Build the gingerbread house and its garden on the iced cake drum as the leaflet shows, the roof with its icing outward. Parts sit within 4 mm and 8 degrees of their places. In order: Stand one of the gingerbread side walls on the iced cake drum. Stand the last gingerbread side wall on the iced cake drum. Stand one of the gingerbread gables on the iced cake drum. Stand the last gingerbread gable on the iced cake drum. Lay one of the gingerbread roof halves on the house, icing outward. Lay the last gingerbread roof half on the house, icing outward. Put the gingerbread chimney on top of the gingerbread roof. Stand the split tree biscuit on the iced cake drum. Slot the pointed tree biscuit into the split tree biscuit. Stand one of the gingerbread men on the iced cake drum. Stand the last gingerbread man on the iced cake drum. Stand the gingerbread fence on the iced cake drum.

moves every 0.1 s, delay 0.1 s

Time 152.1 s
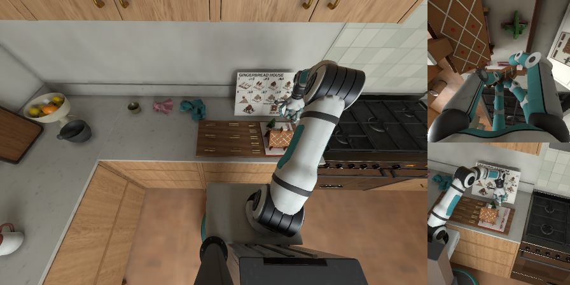C559 R614674400513598486586496551005t500495644i541487647m507512645r493512645l463488647e571563327

R522521505500519500500
R520525504500519500500
R516529503501519499500
R512531502501518499500
R506528501501515500500
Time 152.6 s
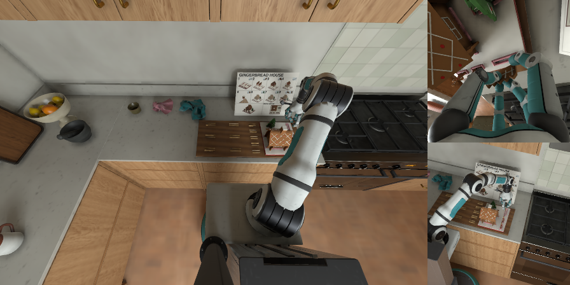C559 R626687403507598483598496517005t500495644i541487647m507512645r493512645l463488647e580579333

R503523499500511500500
R502512499500506500500
hold
hold
hold
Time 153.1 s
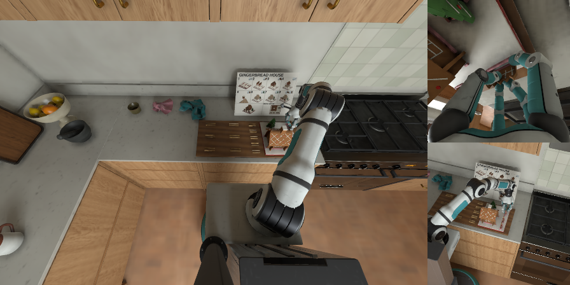C559 R628697403503598482600496500005t500495644i541487647m507512645r493512645l463488647e583588335

hold
R499499499
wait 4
R498499498
hold
hold
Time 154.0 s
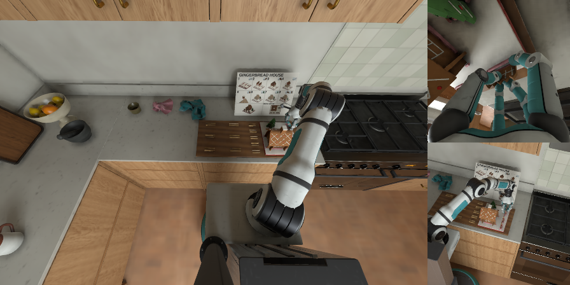C559 R627698403504598482600496500005t500495644i541487647m507512645r493512645l463488647e583587335

hold
R499503500
R498508500
R498509500
R499507499
R499504499
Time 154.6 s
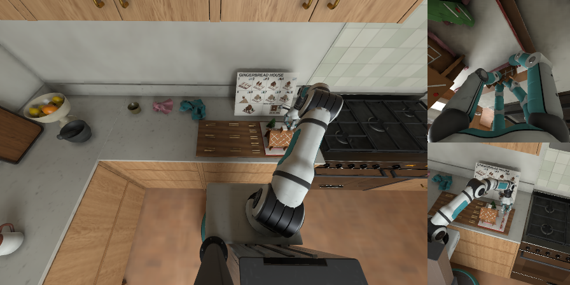C559 R627700404504598482600496500005t500495644i541487647m507512645r493512645l463488647e583589336

hold
hold
hold
hold
Rt500486505m503505500r497505500l496499500
